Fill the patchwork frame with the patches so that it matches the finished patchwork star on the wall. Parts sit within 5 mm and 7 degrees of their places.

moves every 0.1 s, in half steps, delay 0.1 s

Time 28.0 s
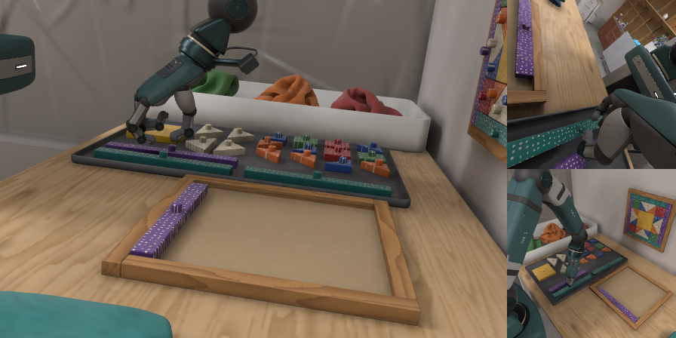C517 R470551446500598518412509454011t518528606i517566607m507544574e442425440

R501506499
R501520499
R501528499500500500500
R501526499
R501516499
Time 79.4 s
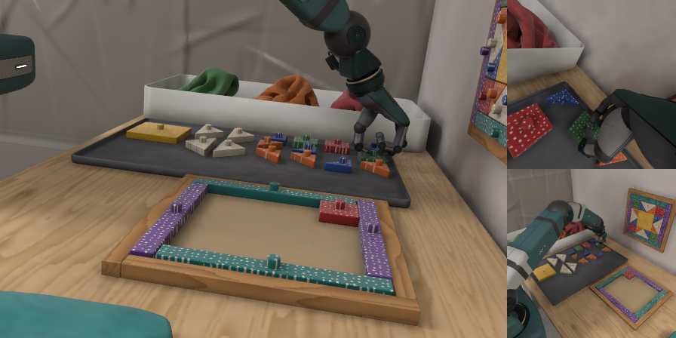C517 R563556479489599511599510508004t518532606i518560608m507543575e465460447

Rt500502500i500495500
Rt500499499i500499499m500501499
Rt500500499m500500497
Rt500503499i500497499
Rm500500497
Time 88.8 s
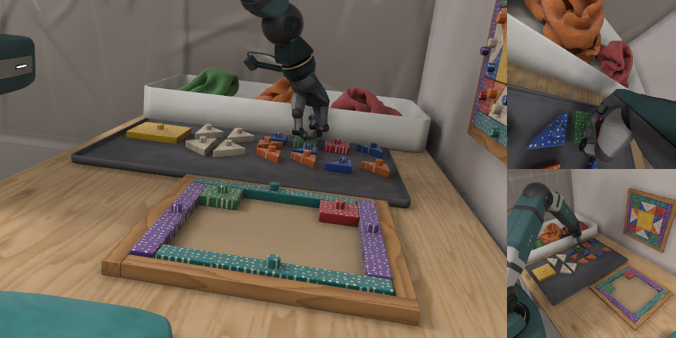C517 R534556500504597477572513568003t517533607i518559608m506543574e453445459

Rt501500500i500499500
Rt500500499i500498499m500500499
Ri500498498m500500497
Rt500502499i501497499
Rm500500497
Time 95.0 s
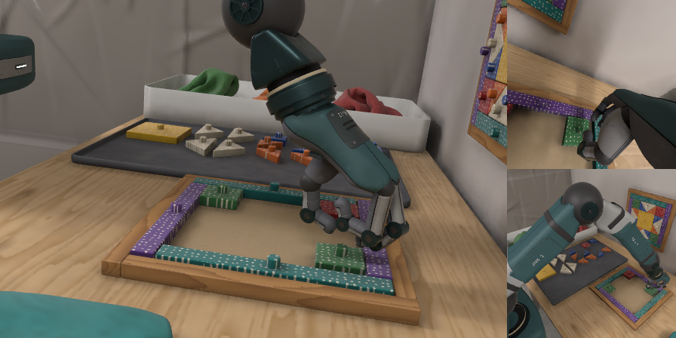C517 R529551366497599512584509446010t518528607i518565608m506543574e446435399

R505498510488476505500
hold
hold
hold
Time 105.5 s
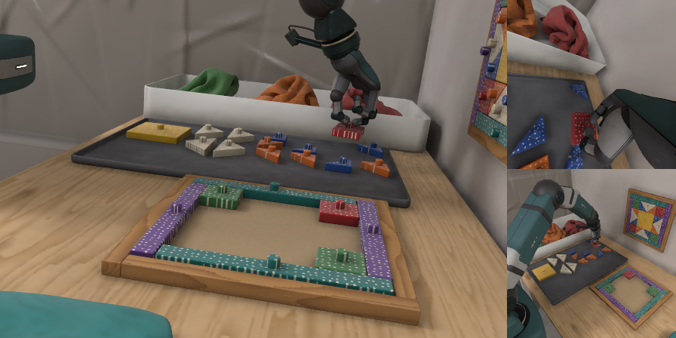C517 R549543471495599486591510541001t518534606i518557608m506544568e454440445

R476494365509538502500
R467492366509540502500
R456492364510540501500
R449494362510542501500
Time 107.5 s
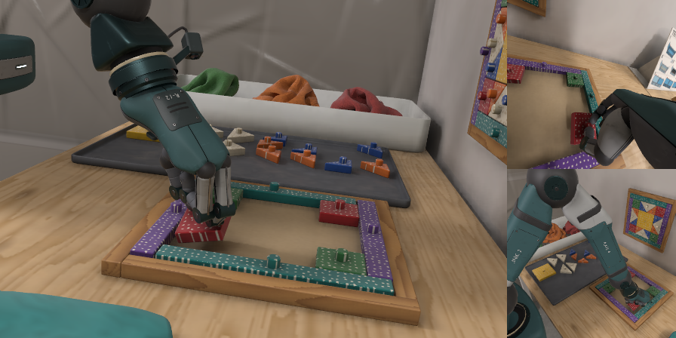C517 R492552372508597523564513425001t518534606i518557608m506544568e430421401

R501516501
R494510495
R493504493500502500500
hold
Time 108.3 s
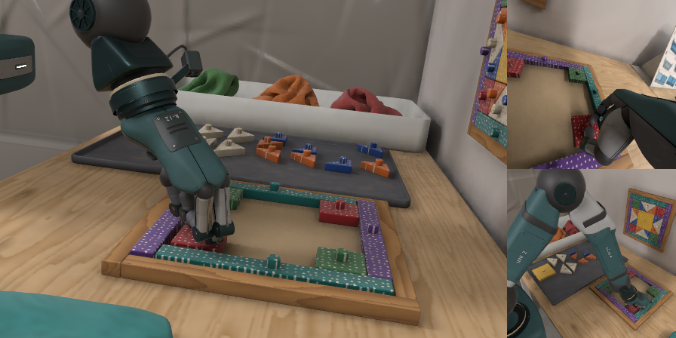C517 R492556372508597523564513424001t518534606i518557608m506544568e433423400

R487500491496494504500
R490500493
hold
hold
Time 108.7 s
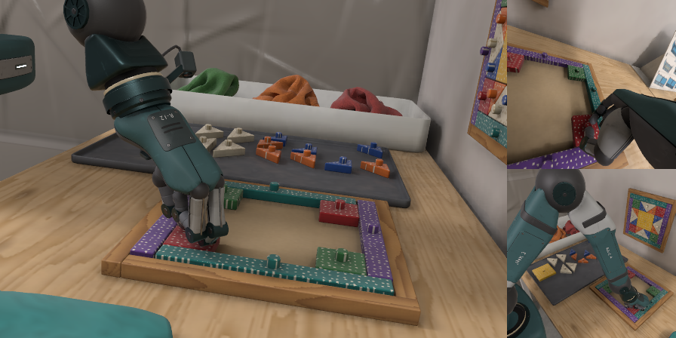C517 R490556371505597522566513426001t518534606i518557608m506544568e432423399

hold
Ri500499500
Rt499500500i500499500
Rt500498500i500502500
Rt500495502i499505500
Rt500494501i499508499m500500502
Rt500497500i499505500
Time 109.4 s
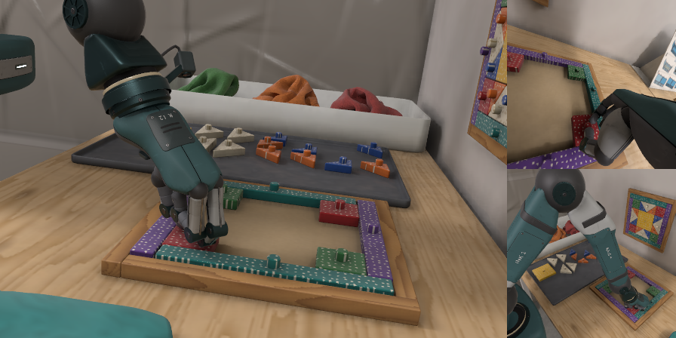C517 R490556371505597522566513426004t517532606i518559608m506544568e432422399

Rm500499505
hold
Rm500500503
Rm500500502
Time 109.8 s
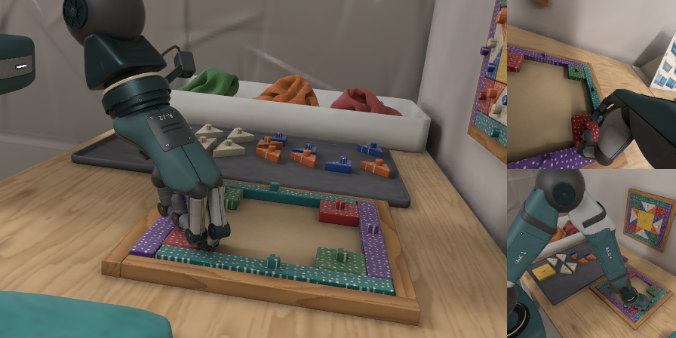C517 R490556371505597522566513426010t517529607i517565608m506543572e432423399

hold
Rm500500501
hold
R499488501
R499468501
R499452501
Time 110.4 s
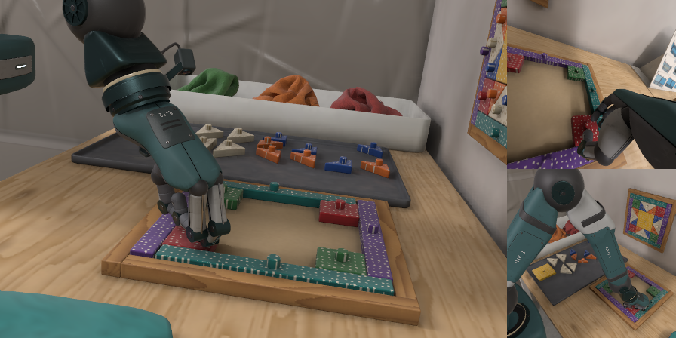C517 R490554371505597522566513426010t518529607i517565608m506543574e431422400

R500446500
R501458499
R501478499
hold
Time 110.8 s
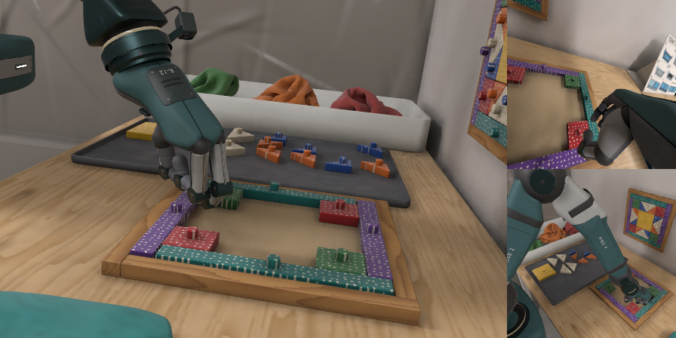C517 R490545371506597522566513426010t518529607i517565608m506543574e425417404

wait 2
Rt500500501i500501502
Rt500494509i498509511
Rt502483516i497524516
Rt500470516i498532513
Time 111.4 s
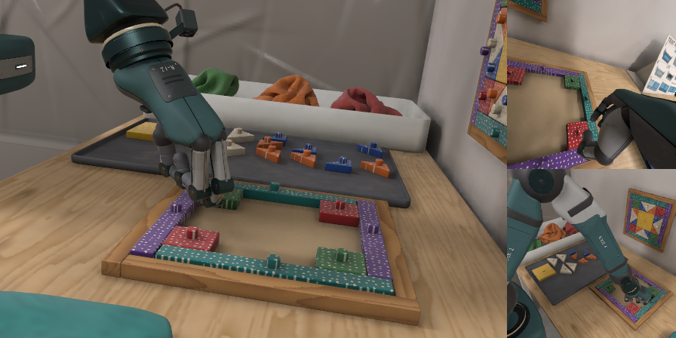C517 R490545371505597522566513426013t518527609i517568613m506543574e424416404

Rt498469508i500526505
Rt498477500i501513499
Rt498488498i501506498
hold
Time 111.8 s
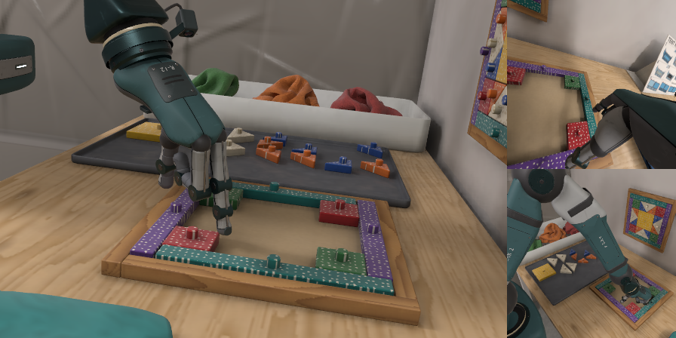C517 R490545371505597522566513426064t517493625i515601625m506543574e424416404

hold
hold
R512498522500494497500t500511501i500489500
R525496550500490497500t500516501
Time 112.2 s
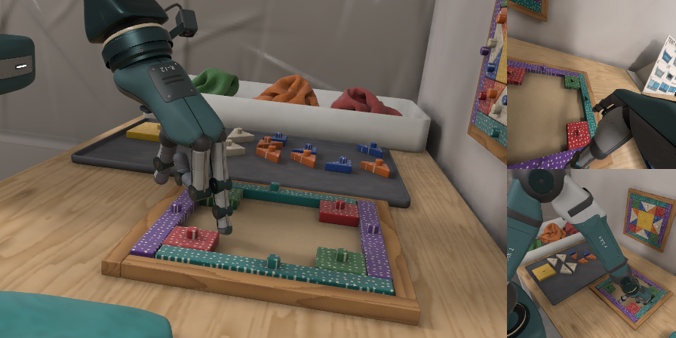C517 R490545371505597522566513426069t516488623i515601625m506543574e424416404

R540490581500484494500t500515501i500490500
R548484605501480493500t499512500i499490499
R548486624502476491500t499513500i499489500
R541490631502474491500t500513500i500489500
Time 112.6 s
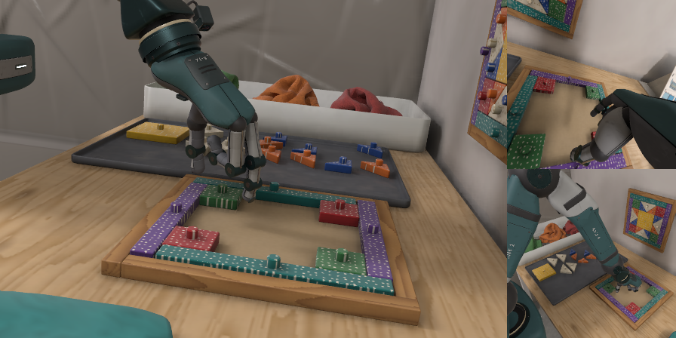C517 R498542388507597523575510435041t515507625i515585625m506543574e426416410

R534496636502474491500t500511500i500488500
R527498637505476491500t500509500i500488500
R517500642505476491500t500509500i500492500
R510500644505474491500t500509500i500494500
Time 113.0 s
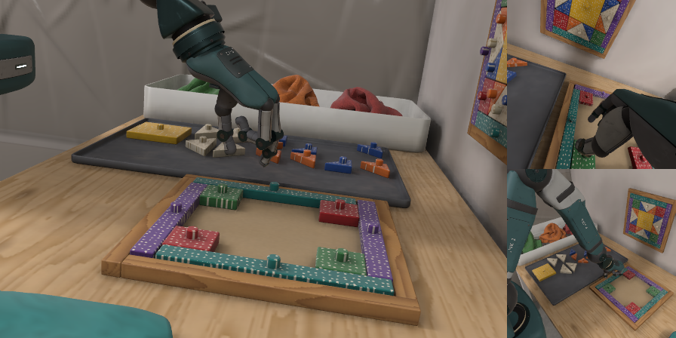C517 R504541415508596526586506450020t515521625i515570626m506543574e427415419

R505500644507474493500t500501499i500496499
R499502642507474493500t501502499i501493499m500500497
R492510638507474493500t500501500i500498500m500501500
R483518635508476494500t500504500i500497500m500500498
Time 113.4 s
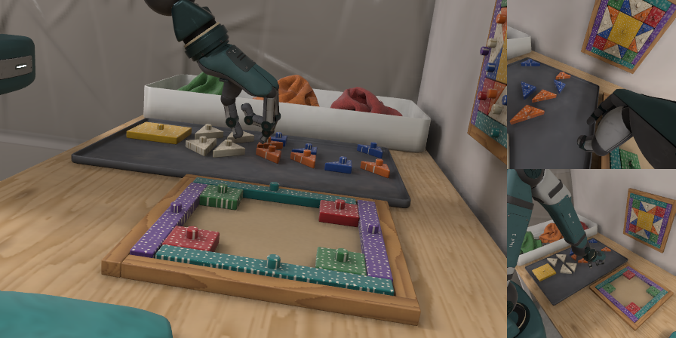C517 R504542442508595530594503467012t515526624i515564625m507543573e428415429

R475520636508476494500m500500498
R469518631508476494500t500501500i500502500m500500501
R470520602507482495500
R477522568506488497500
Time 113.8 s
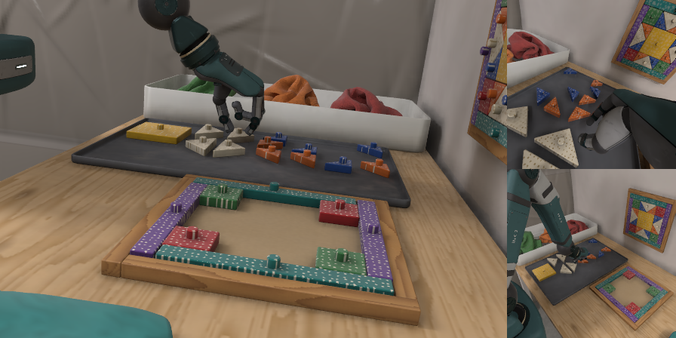C517 R499545468506593536599500483009t515529624i515564625m507543573e431418439

R488516535
hold
R497500506
R497500503
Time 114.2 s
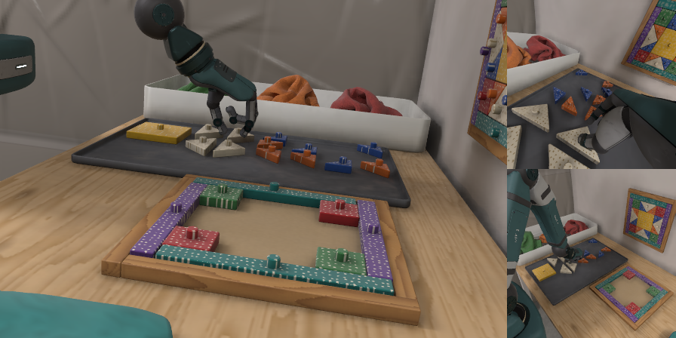C517 R497548474506592538599500486011t515529624i515565625m507544574e433420443

hold
hold
R497512500500500500500
R496524502
R497526500
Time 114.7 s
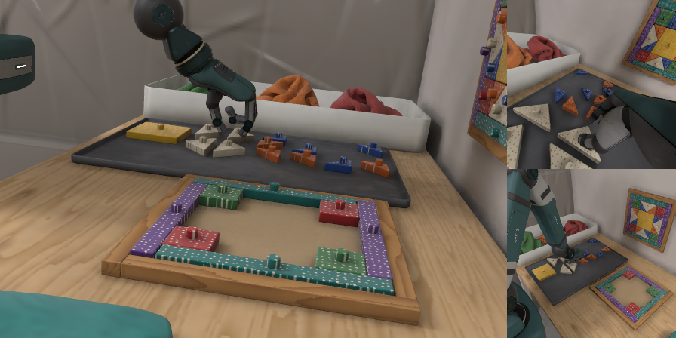C517 R497548474506592538599500487011t515529624i515565625m507544574e434420443

R499520501
hold
hold
Rt500504500i500496500
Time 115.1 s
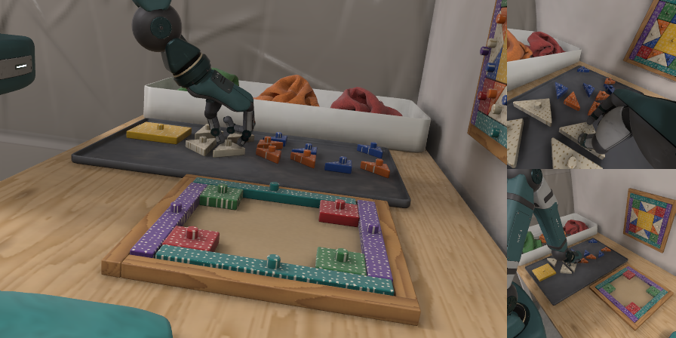C517 R496553474506592539599499487010t515529624i515565625m507544574e437423445

hold
Rt500499500
Rt500499500i500495500
hold
R499502499i500495500
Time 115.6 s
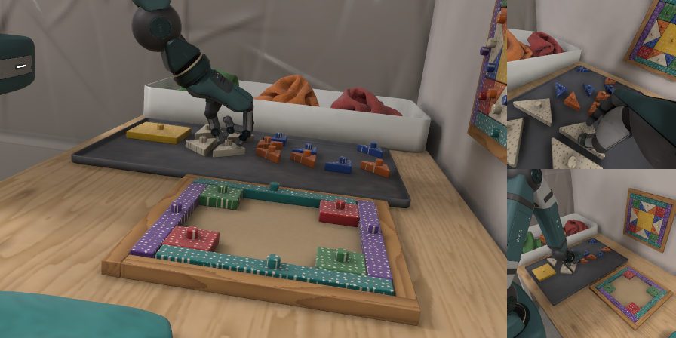C517 R496553474506592539599499487009t515528624i516562625m507544574e437423445

R497500500i501495500
R496494499i501494500
R497486500i501494500
R497472500t500502500i500495500
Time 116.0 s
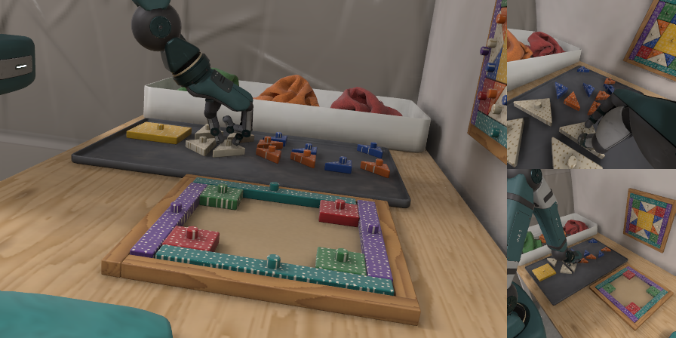C517 R496552474506592539599500487006t515528625i516556626m507544574e436422444

R497462500t500506499i500495498m500500499
R497472500t500506500i500497499m500500501
Rt500505500m500500501
Rt500504500
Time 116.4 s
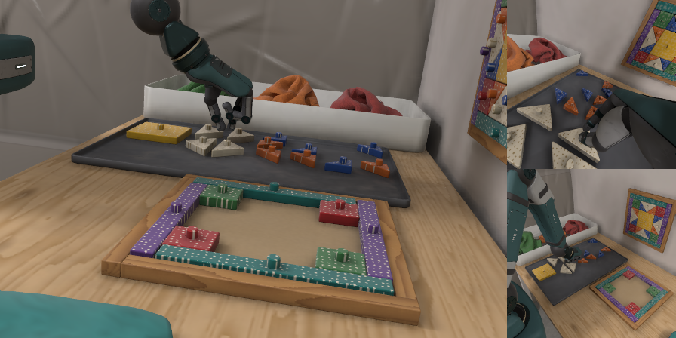C517 R495546474506592539599500487000t515533624i517547624m507544574e431418443

Rt500505500
Rt500501500i499509501
R499506499500500500500t500493500i498517501
R497514500
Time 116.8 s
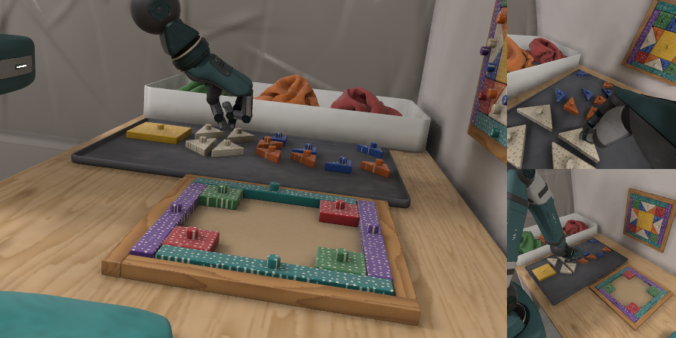C517 R495546474505592539599500487000t515536625i517549625m507544575e431418443

Ri499512500
Ri500505500
hold
Ri500500499
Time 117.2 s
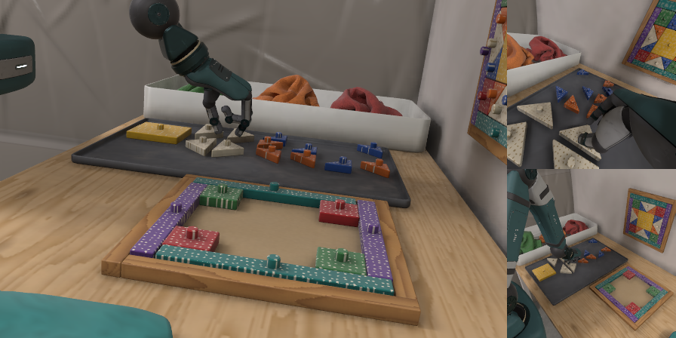C517 R495548474505592539599500487010t515529625i515565626m507544575e432419443

R500502500
R500514500
R501524499
R501524499
R500516500
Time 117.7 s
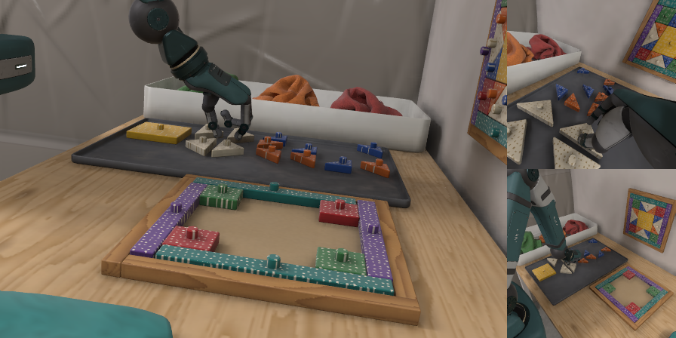C517 R495550474505592539599500487011t515528625i516565625m507544575e434421444

R500508500
hold
hold
Rt500506500i500497501
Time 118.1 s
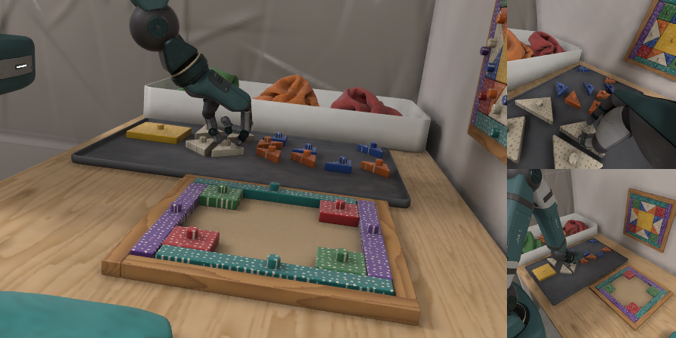C517 R495553474505592539599500487010t515528625i516564625m507544575e436422445

hold
Rt500506500i500496500
Rt500501499i501493499
hold
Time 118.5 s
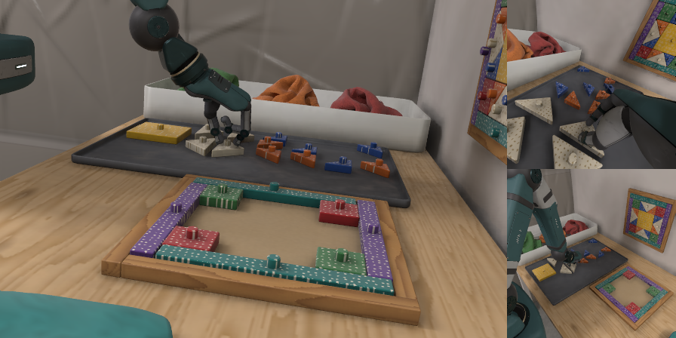C517 R495552474505592539599500487005t515532625i516561626m507544575e436422445

Ri500495500
Rt500504499i500499499m500500499
Rt500506499i500498499m500500497
R497500500
R500492500i500497499m500500497
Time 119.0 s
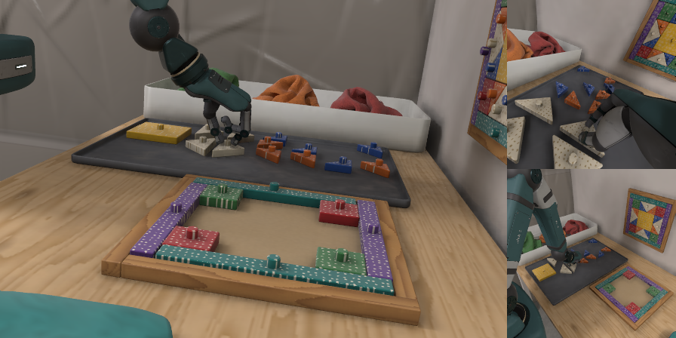C517 R495553474505592539599500487003t516532624i516558625m507544573e436422445

R501484499m500500497
R501470499m500500497
R500462500
R501472501
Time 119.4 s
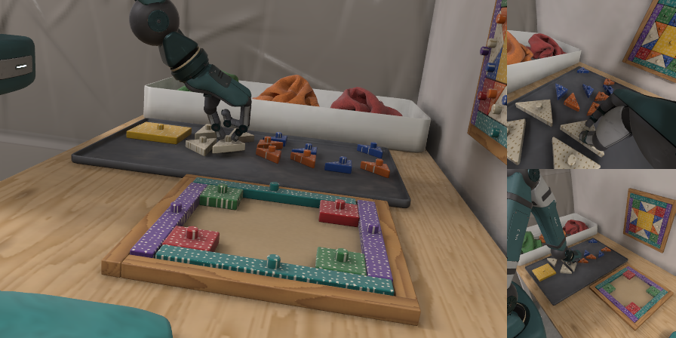C517 R495550474505592539599500487002t515534624i516558625m507544570e434420444

hold
R500498500
hold
R500496497
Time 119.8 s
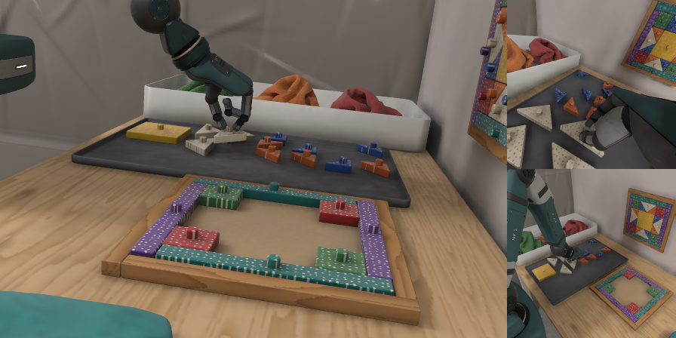C517 R495546474505592539599500487002t515534624i516558625m507544569e430418442

R505480488497500500500
R513464474493500499500
R526460438484498497500
R543470401476498497500
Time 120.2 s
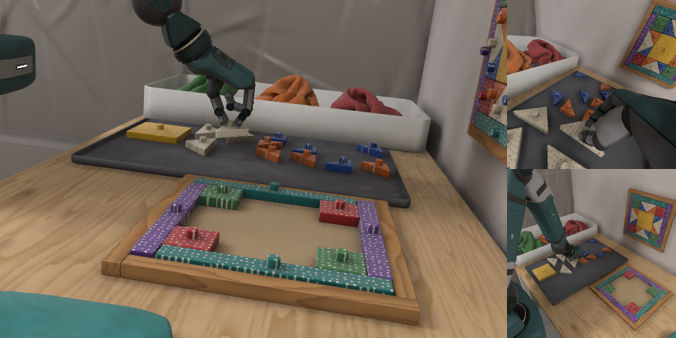C517 R496542472506593537599499487002t515534624i516558625m507544569e427416440

R547476379470498497500
R543478369469496499500
R534480364467496500500
R527484360469496502500
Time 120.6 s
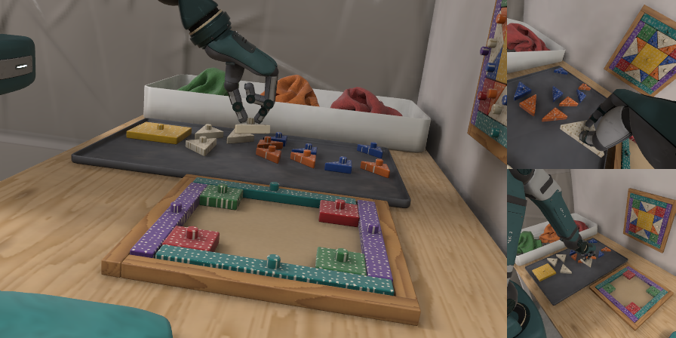C517 R505537449507598519599495490002t515534624i516558625m507544569e425413432

R519490356469496504500
R511496354469496504500
R501502356471494506500
R494508363472494507500
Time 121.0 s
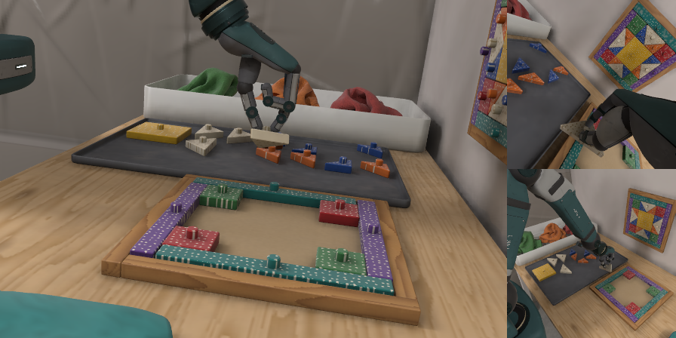C517 R510534421505600498600495494002t515534624i516558625m507544569e425413424

R488520379476494508500
R483536402481496507500
R485550438489498503500
R491556471
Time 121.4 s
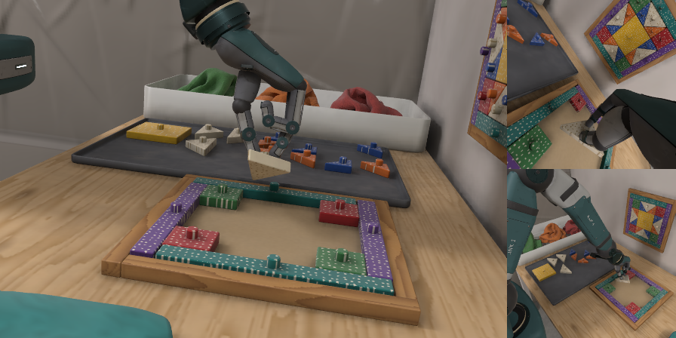C517 R508538397500598482600499498002t515534624i516558625m507544569e428415416

R496544486499502501500
R499528486
R499518483500504500500
R499516483
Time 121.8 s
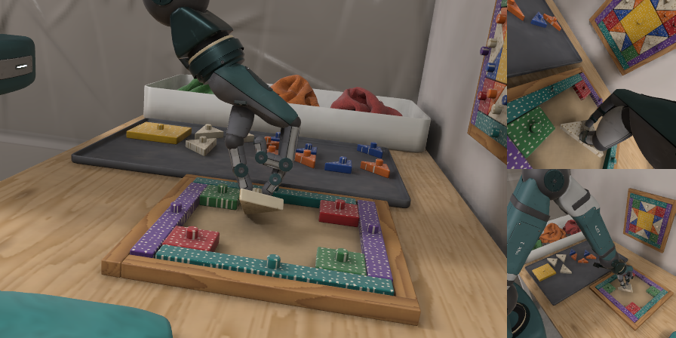C517 R507547392499598480600501497002t515534624i516558625m507544569e434420413

R501518484499504499500
R499520486
R492516490500502500500
R484508497500502500500
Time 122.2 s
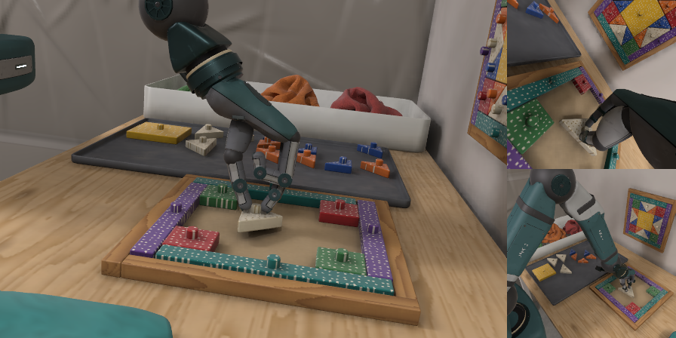C517 R507551389499598480600500495002t515534624i516558625m507544569e437422411

R484502499
hold
hold
hold
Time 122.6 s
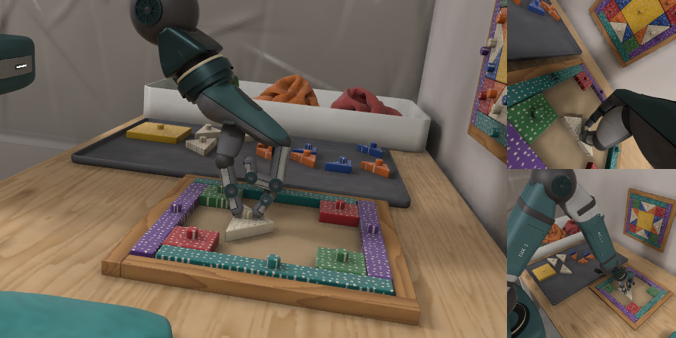C517 R505552389499598480600500494002t515534624i516558625m507544569e437422411

R483500504497498500500
R465500509497496500500
R451498510497498500500
R448498507
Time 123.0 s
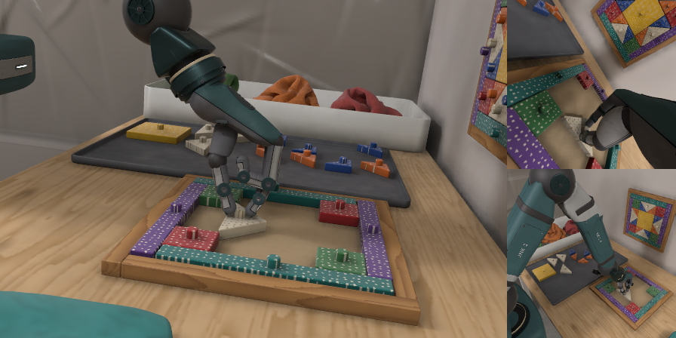C517 R502552389499598478600500496002t515534624i516558625m507544569e435421411

R454500507
R465502506500502500500
R480502504
hold
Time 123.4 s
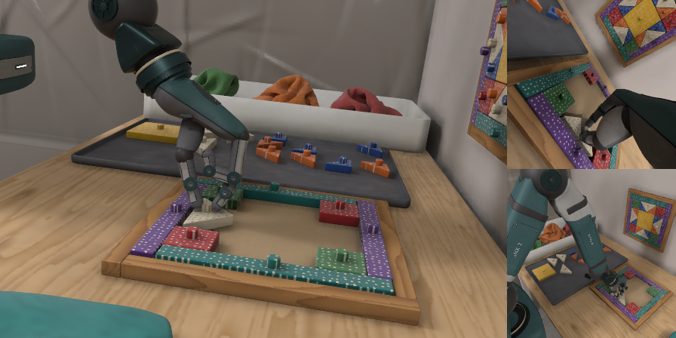C517 R492552391499597478600500495002t515534624i516558625m507544569e431418412

R499500499
hold
hold
hold
Rt500501500i500498500
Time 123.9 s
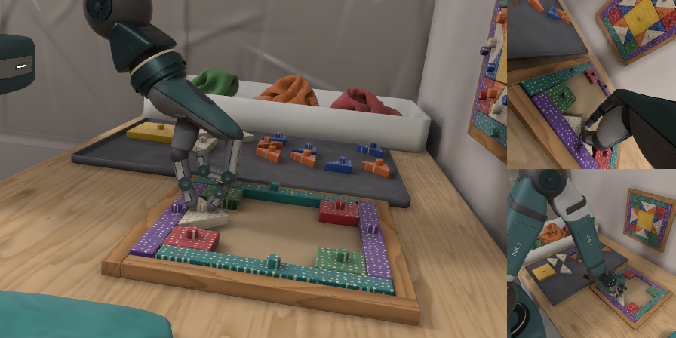C517 R491552391499597478600500495002t515534624i516559625m507544569e431418412

Rt500499500i500500501
Rt500498500i500502500
Rt500496500i500504499
hold
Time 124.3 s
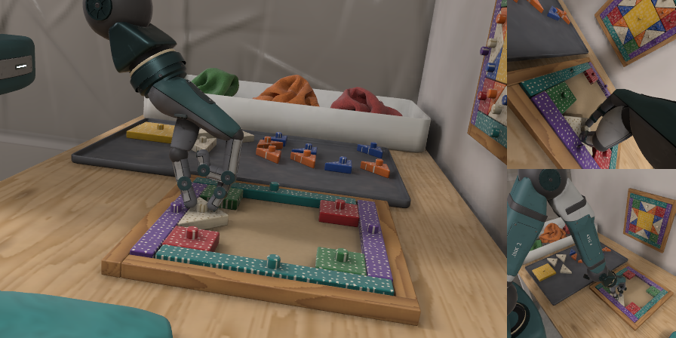C517 R491552391499597478600500495004t515533624i516560626m507544569e431418412

hold
Ri499502500m500500502
Rt500499500
Rm500500502
Rm500500502
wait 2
R503478500501500501500t500499500i500501500
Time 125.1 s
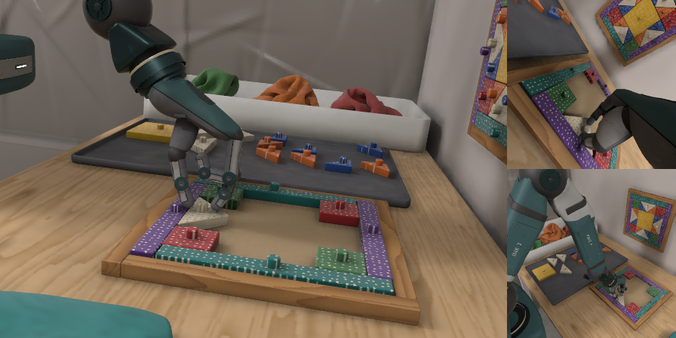C517 R491552391499597478600500495008t515530624i515564625m507544572e431418412

R507458504506504503500
R523458529525520509500t500499500
R541472556543540515500m499500501
R552486574552552520500m499500502
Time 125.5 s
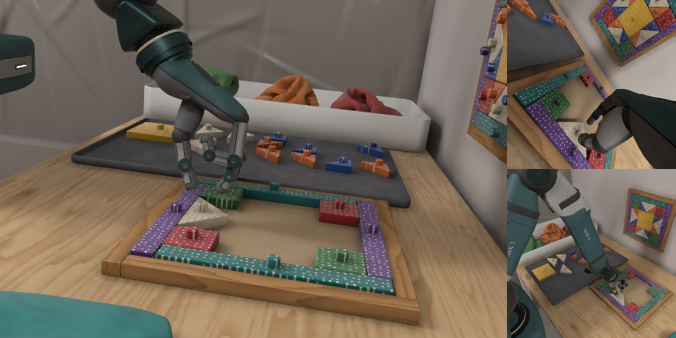C517 R493546393496599485599503489010t515529624i515565625m507544572e426415414

R552492582551560524500
R550494591547564529500m500500501
R548494597539566532500
R540494606533568535500
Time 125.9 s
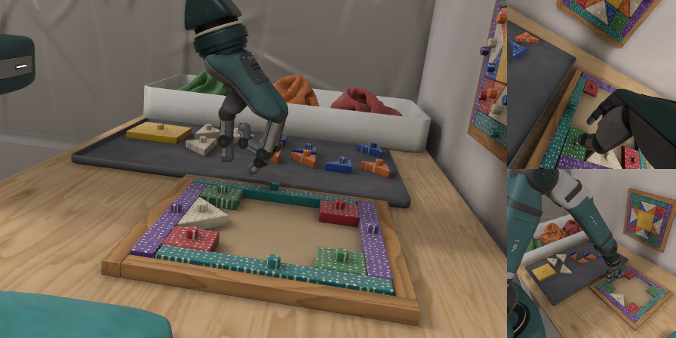C517 R503543411481595525585529456010t515529624i515565625m506544574e432417418

R530494613525570538500
R523496618516572539500
R519500622506572541500
R511504625497572543500
